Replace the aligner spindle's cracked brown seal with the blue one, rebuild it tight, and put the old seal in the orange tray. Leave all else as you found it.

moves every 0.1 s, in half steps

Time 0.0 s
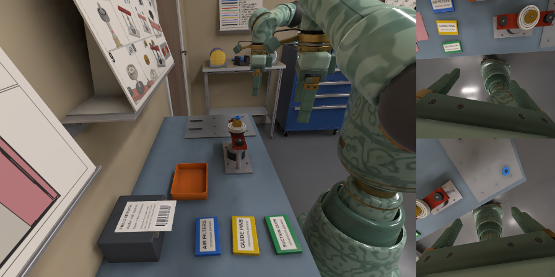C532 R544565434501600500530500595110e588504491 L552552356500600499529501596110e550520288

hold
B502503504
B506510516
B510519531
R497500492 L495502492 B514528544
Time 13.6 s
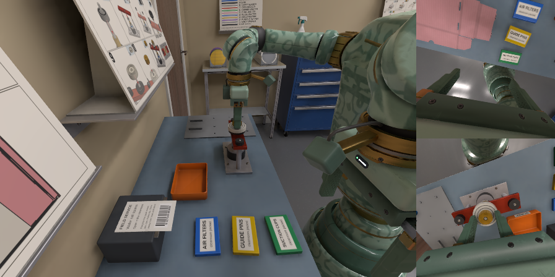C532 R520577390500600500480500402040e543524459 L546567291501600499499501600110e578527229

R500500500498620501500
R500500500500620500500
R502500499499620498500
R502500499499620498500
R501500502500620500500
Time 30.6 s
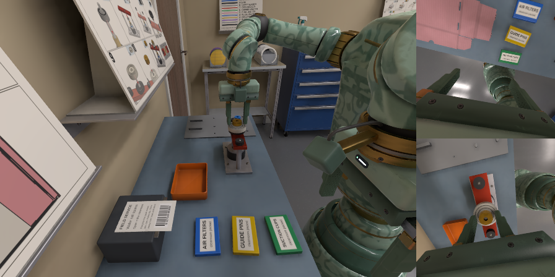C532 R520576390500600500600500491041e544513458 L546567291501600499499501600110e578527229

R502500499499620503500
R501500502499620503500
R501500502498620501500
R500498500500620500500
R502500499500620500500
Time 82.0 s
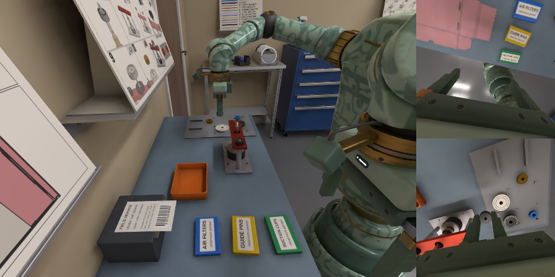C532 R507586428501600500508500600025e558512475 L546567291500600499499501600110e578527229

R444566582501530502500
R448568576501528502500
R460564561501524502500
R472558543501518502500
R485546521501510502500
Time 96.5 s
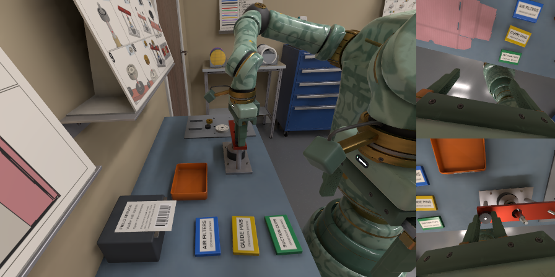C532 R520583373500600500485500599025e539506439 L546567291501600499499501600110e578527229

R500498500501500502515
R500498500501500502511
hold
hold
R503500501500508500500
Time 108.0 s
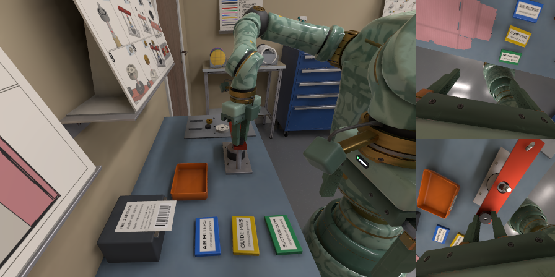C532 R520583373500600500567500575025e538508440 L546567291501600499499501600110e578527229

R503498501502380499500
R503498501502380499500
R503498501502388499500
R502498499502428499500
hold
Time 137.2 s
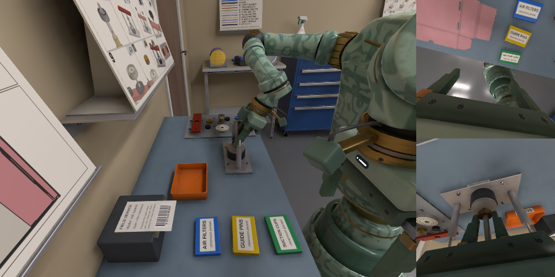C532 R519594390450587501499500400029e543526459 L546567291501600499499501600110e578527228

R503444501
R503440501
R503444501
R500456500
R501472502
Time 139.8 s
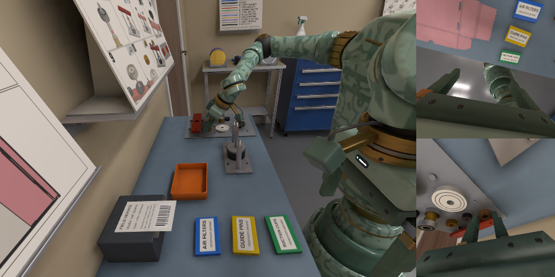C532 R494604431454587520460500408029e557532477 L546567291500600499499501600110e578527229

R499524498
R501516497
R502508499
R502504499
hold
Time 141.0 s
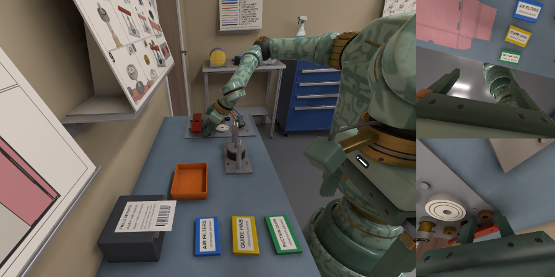C532 R494608430454587520460500408043e556534476 L546567291501600499499501600110e578527229

R502484499
R502476499
R507466506500498500500
R517456517500492500500
R537454535500484500500
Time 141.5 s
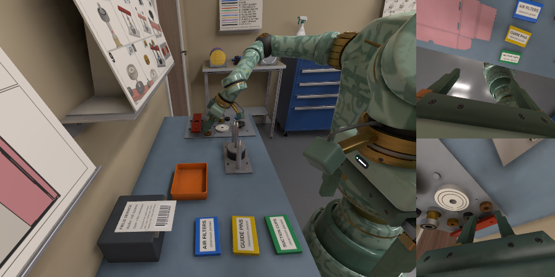C532 R496601432454587518463500407043e559530479 L546567291501600499499501600110e578527229

R559458556500480500500
R575470571500478500500
R583480579500476500500
R586492580500476500500
R585502580502476499500
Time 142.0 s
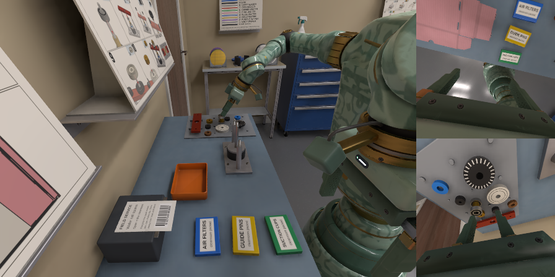C532 R515593450450586508483499402043e592531496 L546567291501600499499501600110e578527228

R576510573502478499500
R562516559500482500500
R542518541500486500500
R524520523499492498500
R511516511499496498500
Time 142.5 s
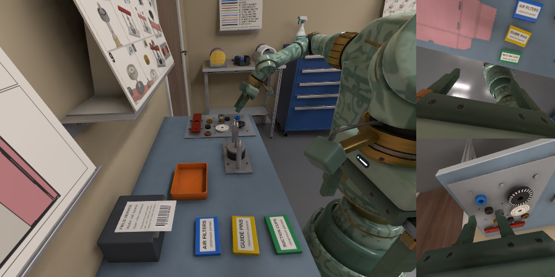C532 R529597464450586501498500400043e618534498 L546567291501600499499501600110e578527228

R506510504500498500500
hold
hold
hold
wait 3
R498498501
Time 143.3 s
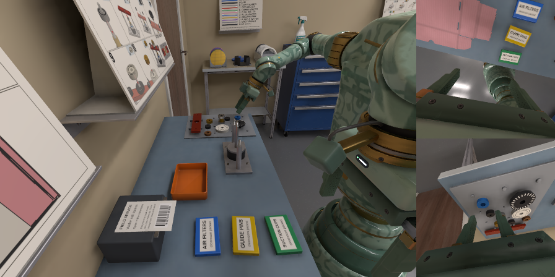C532 R530598464450586500499500400043e619534498 L546567291501600499499501600110e578527229

hold
hold
hold
R500520500e496508500 Le500502500
R497538503
R497538503
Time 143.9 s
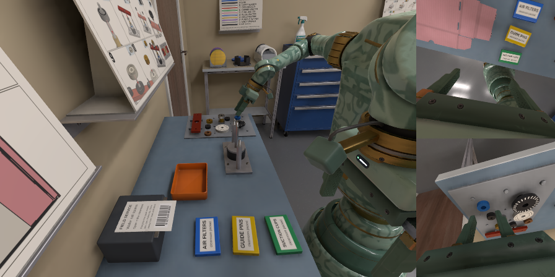C532 R529602465450586500499500400043e618535498 L546567291500600499499501600110e578527229

R500530500
R502520499
R500512500
R500506500
R500502500500500500476
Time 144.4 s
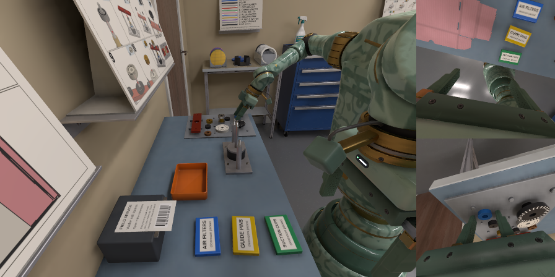C532 R529608465450586500499500400043e615535498 L546567291500600499499501600110e578527229

hold
hold
hold
R500498500
R500486500
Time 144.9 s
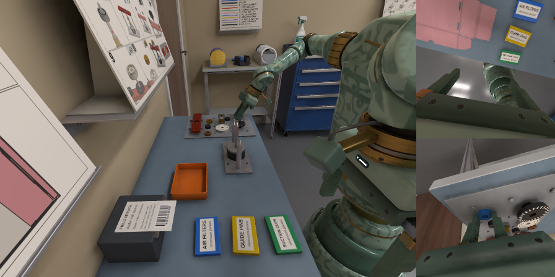C532 R529608465450587500499500400027e615535498 L546567291501600499499501600110e578527229

R499472498
R494456485
R484444465
R470436441
R459434419
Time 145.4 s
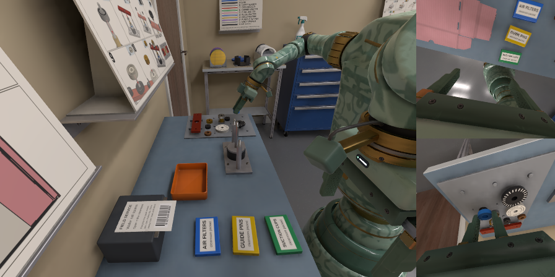C532 R526596458450586500499500400027e611533498 L546567291500600499499501600110e578527229

R456436405
R458438400
R466440397e383460471
R473444394500498500500e384452458
R481448393
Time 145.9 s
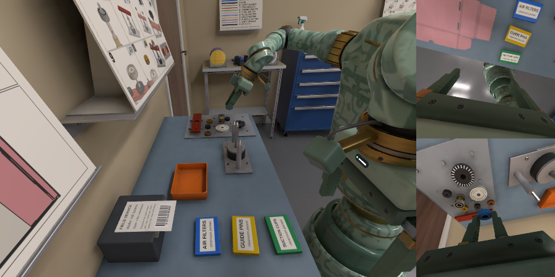C532 R515579431450586501499500400027e580524492 L546567291500600499499501600110e578527229

R490452394
R500454392
R510460390
R516468395
R520478404e433462417
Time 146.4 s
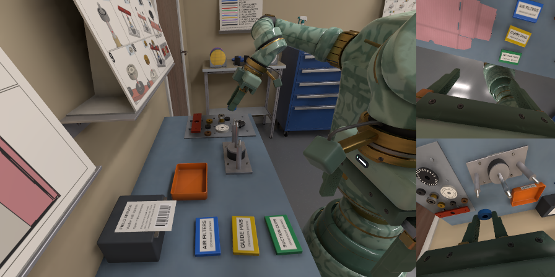C532 R516568402450586501499500400027e555513473 L546567291501600499499501600110e578527229

R517496424
R514514447
R509520473
R503518492
R502510499
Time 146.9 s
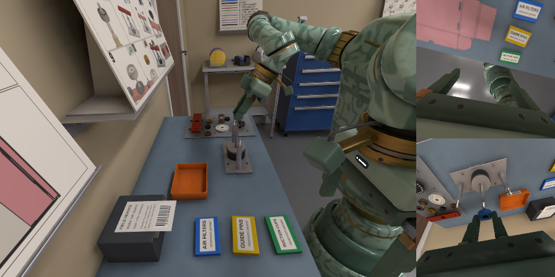C532 R519571390450587500499500400027e547511461 L546567291501600499499501600110e578527229

hold
hold
hold
R498502501
R498504501
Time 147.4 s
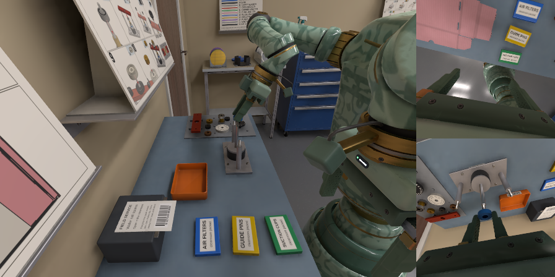C532 R519572390450587500499500400027e547512461 L546567291501600499499501600110e578527229

R498508501
R498510501
R500510500
R500510500
R503510501
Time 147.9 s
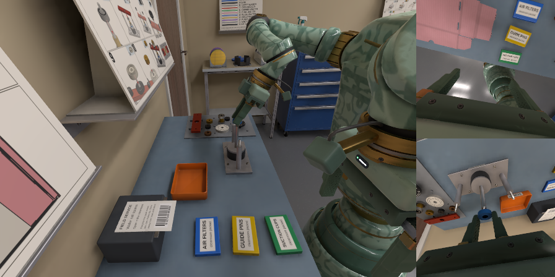C532 R518574390450587500500500400027e546514461 L546567291501600499499501600110e578527229

R503510501
R500510500
R500510500
R500510500
R503510501
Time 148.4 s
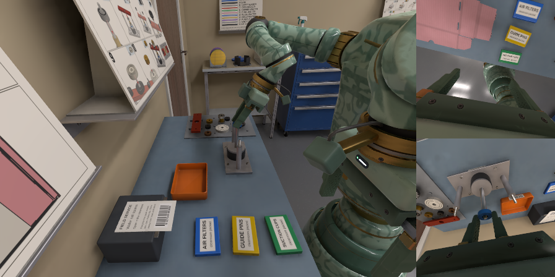C532 R518577390450587500499500400027e546515461 L546567291501600499499501600110e578527229

R502510499
R500510500
R500508500
hold
hold
hold
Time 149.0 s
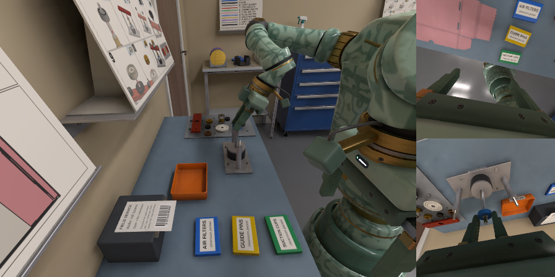C532 R518579390450587500500500400027e545517461 L546567291501600499499501600110e578527229

R503524501
R501550502
R500558500
R500552500
R500544500
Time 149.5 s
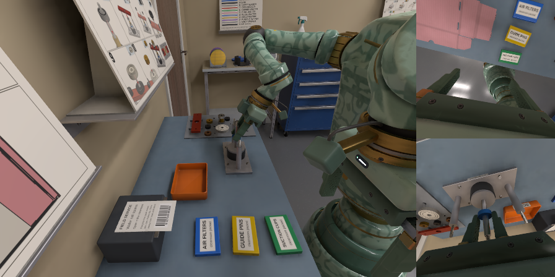C532 R518590390450587500499500400027e543523460 L546567291501600499499501600110e578527229

R502538499
R503528501500500500500
R501520502
R500510500
R500506500500500500516
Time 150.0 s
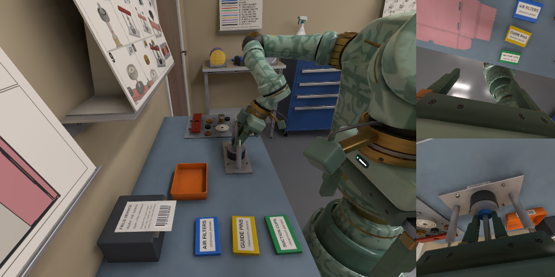C532 R518598390450587500499500400027e543528459 L546567291501600499499501600110e578527229

hold
hold
hold
R503496501
R503488501
R502476499
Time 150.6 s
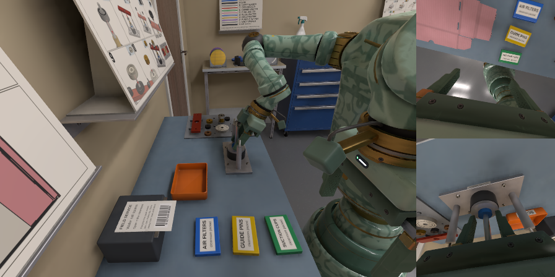C532 R518597390450587500499500400043e543528459 L546567291501600499499501600110e578527229

R500460500
R500448500e505458502
R502436499e508452503
R502426499
R502418499
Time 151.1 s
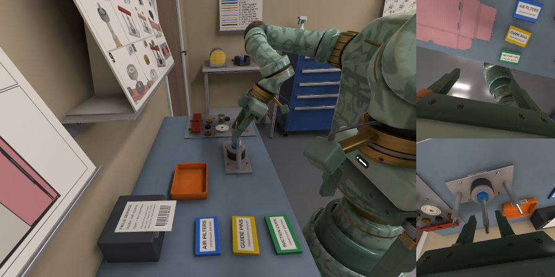C532 R518582390450587500500500400043e545518461 L546567291501600499499501600110e578527229

R500420506501496497500
R495444541502472488500
R490472579505448479504
R490500605506434476500
R490518610506432478500
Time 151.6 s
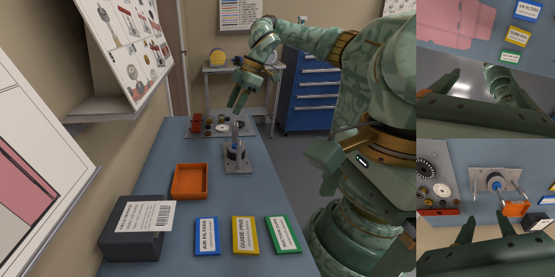C532 R517571405463592488531501405047e561515479 L546567291501600499499501600110e578527229

R490530610511432478500
R490536610513432480500
R490540610517430483500
R490544611519430484503
R489548608523432487500
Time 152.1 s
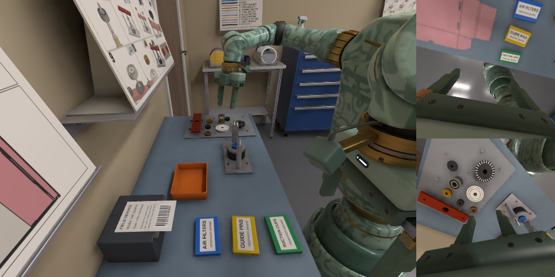C532 R514581434490598485582499442050e574521489 L546567291500600499499501600110e578527229

R488550601522436491495
R490548584521446494500e497498499
R493542563517456495500
R494532539514468499500
R497524519510480498500
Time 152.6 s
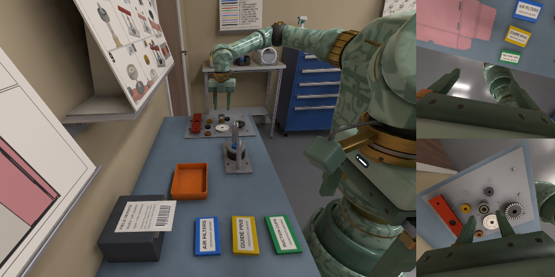C532 R512593454500600498599500484045e574522489 L546567291500600499499501600110e578527229

R500514506504490500500
R501506502
hold
hold
hold
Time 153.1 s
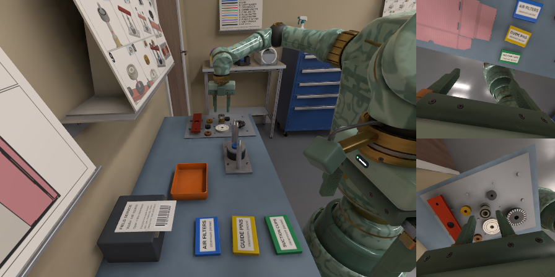C532 R512595455500600500599500489045e573522488 L546567291501600499499501600110e578527229

R500528500
R498554501502500499500
R498556501
R500542500
R502528499
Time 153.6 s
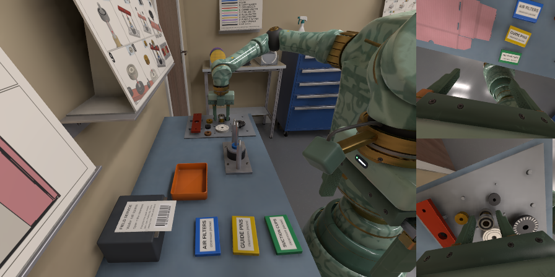C532 R511606455501600501599499489045e571526487 L546567291501600499499501600110e578527229

R502518499
hold
R500502500500500500477
hold
hold
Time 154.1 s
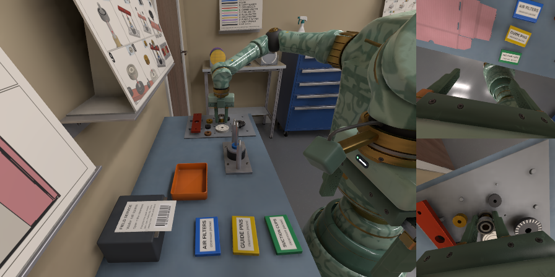C532 R511608455501600501599499489031e570527487 L546567291501600499499501600110e578527229

hold
R502496499
R502486499
R501470497
R502454484
R506442465500498500500
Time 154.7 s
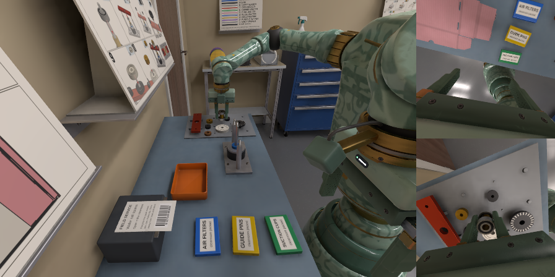C532 R512601452500600501599500489031e571525487 L546567291501600499499501600110e578527229

R510434438500496500500
R513430418500496500500e475464480
R514430404500496500500
R515434397499496498500
R516438395499494498500
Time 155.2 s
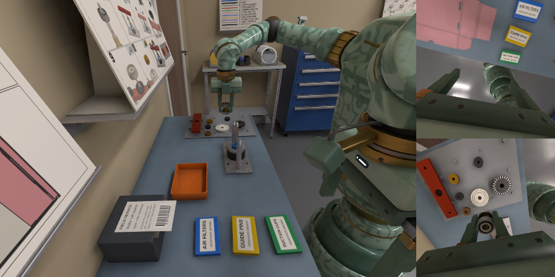C532 R515583429500600501600500493031e564516482 L546567291501600499499501600110e578528229

R516440395
R516444393500496500500
R517448390498494501500
R516456395
R515466402498496501500
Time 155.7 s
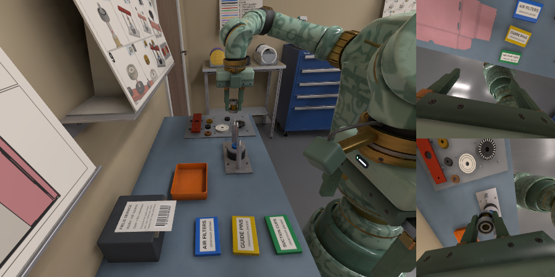C532 R519570401500600501600500497031e552508467 L546567291501600499499501600110e578528229

R511486420
R508506443499498498500
R505516470
R503516490
R500510500
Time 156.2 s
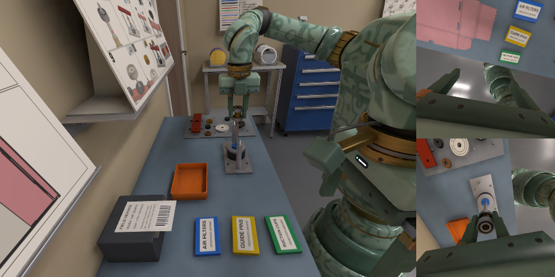C532 R520572390501600501600499498031e545508457 L546567291501600499499501600110e578528229

hold
hold
hold
R503500501
R503504501499498503500
R503508501
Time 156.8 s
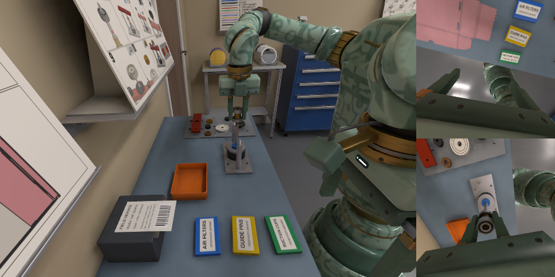C532 R520573391500600500600500499031e545509458 L546567291501600499499501600110e578528229

R503508501500500500500
R502508499
R500510500
R500510500
R501510502
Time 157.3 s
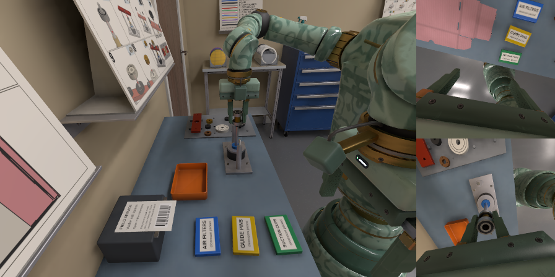C532 R520576391500600500600500499031e545510458 L546567291501600499499501600110e578528229

R503510501
R502510499
R500510500
R500510500
R500510500
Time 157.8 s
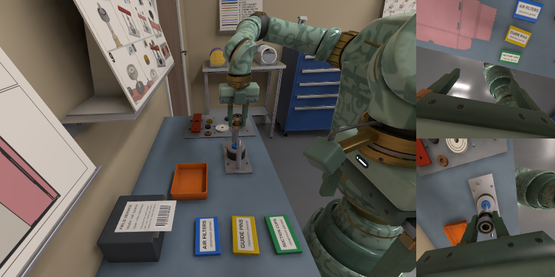C532 R520579391500600500600500499031e544512458 L546567291501600499499501600110e578528229

R502510499
R502510499
R503510501
R501510502
R500510500
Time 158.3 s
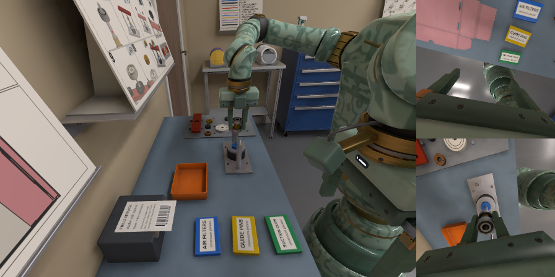C532 R520582391500600500600500499031e544514458 L546567291501600499499501600110e578528229

R500508500
R502508499
R502510499
R502510499
R500510500
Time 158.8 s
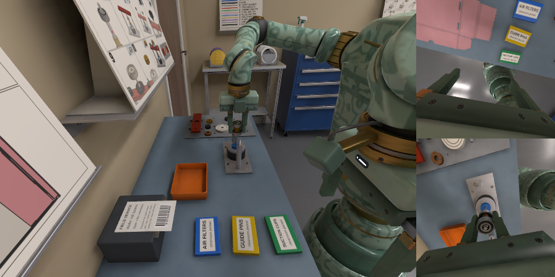C532 R520585391500600500600500499031e543515457 L546567291501600499499501600110e578528229

R501510502
R501506502
hold
R502500499
hold
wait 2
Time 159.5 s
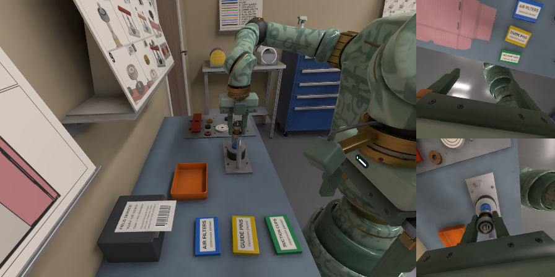C532 R520586391500600500600500499031e543516457 L546567291501600499499501600110e578528229

R500516500
R500532500
R500536500
R500528500
R501520502
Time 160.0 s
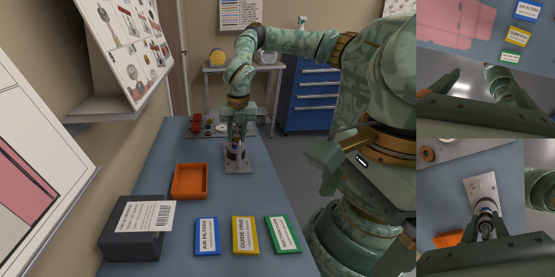C532 R520594391500600500600500499031e542520457 L546567291501600499499501600110e578528229

R501514502
R502510499
R500506500500500500515
R500502500500500500514
hold
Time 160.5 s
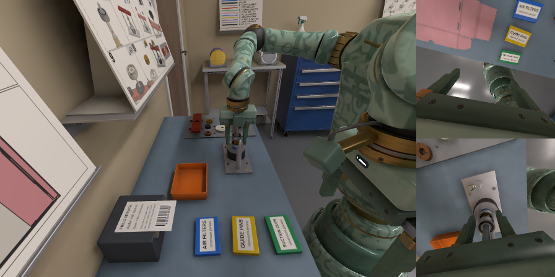C532 R520596391500600500600500499045e542522457 L546567291501600499499501600110e578528229

hold
R503496501e501488497
R503488501e502486499
R502478499
R502466499
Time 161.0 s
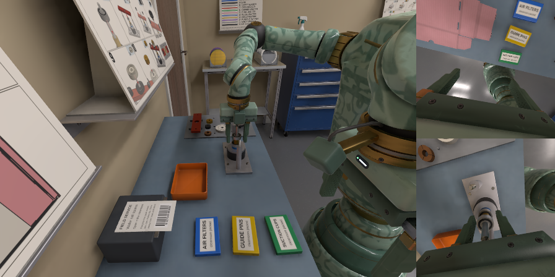C532 R520593391500600500600500499045e542520457 L546567291501600499499501600110e578528229

R500454500
R503442501
R502434499
R502428499
R497430508500500500505
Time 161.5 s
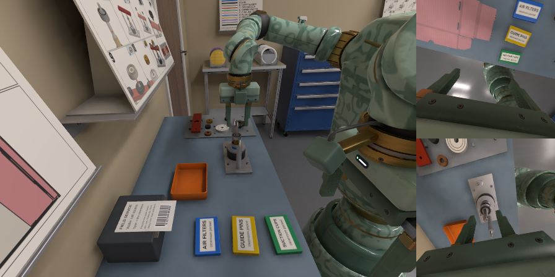C532 R520576391500600500600500499048e545511458 L546567291501600499499501600110e578527229

R477448539
R456476573
R441504596
R436524605
R436536605
